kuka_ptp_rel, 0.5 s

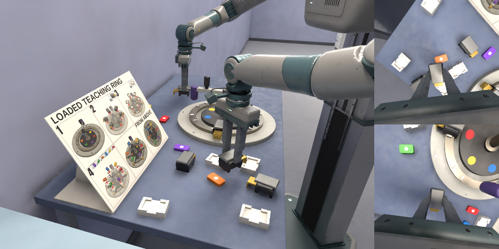R joints 40 57 -62 102 -118 79 57, 516 -396 99, 0 0 -100, 28 96 0, 38. L joints 55 46 -88 113 -122 79 -87, 480 224 104, 0 0 -100, 39 -92 0, 38. Torso joints 931. Base. Camera 731 849 546, -16 -87 -46, -98 18 1

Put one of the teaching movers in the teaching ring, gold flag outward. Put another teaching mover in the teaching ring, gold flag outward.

R: PTP_REL {A1 -9.99, A2 -5.27, A3 7.34, A4 10.76, A5 -8.34, A6 8.54, A7 38.33}
R: GRIP(29.0)
L: PTP_REL {A1 0.42, A2 -13.47, A3 -8.56, A4 7.45, A5 -5.67, A6 5.69, A7 -10.71}
L: GRIP(29.0)
